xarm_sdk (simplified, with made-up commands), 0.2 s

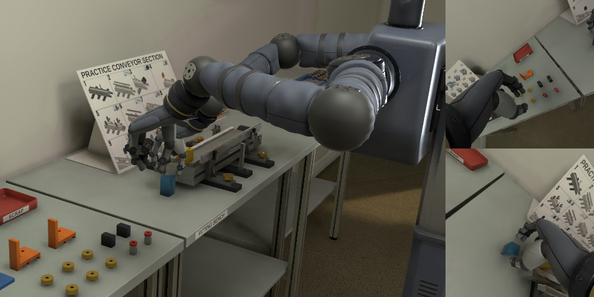R 554 112 72, 0 0 -100, 100 -1 0, 44, tips 15 18 124, 24 76 125, 6 77 125, -10 40 66, -21 39 59. L 391 432 221, 0 0 -100, -100 -9 0, 21, tips 15 -28 125, 24 -65 125, 6 -64 125, -10 -40 66, -21 -39 60. Base. Camera -268 1424 684, 43 -84 -33, -88 -48 7
right.set_servo_cartesian([554.0, 111.9, 72.3, 179.8, -0.1, 89.5])
right.set_gripper_position(386)
right.move_thumb(15.0, 17.7, 124.5)
right.move_index(23.6, 76.1, 125.1)
right.move_middle(6.4, 76.6, 125.0)
right.move_ring(-9.7, 40.3, 66.4)
right.move_little(-21.5, 38.7, 59.4)
left.set_servo_cartesian([391.0, 432.4, 221.4, -179.9, -0.1, -84.6])
left.set_gripper_position(188)
left.move_thumb(14.6, -28.4, 124.6)
left.move_index(23.5, -64.8, 125.3)
left.move_middle(6.1, -64.4, 125.3)
left.move_ring(-9.9, -40.0, 66.1)
left.move_little(-21.1, -38.9, 59.5)
base.move(0.0, 0.0, 0.0)

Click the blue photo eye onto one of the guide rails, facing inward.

right.set_servo_cartesian([554.6, 109.7, 54.2, 180.0, -0.4, 88.4])
right.set_gripper_position(388)
right.move_thumb(15.2, 17.4, 124.5)
right.move_index(23.5, 76.0, 125.0)
right.move_middle(6.4, 76.8, 125.1)
right.move_ring(-9.8, 40.3, 66.6)
right.move_little(-21.1, 38.5, 58.9)
left.set_servo_cartesian([391.2, 432.2, 221.2, -180.0, -0.1, -84.6])
left.set_gripper_position(186)
left.move_thumb(14.7, -28.3, 124.6)
left.move_index(23.3, -64.4, 125.2)
left.move_middle(6.1, -64.3, 125.2)
left.move_ring(-9.9, -40.5, 65.5)
left.move_little(-20.9, -38.8, 59.6)
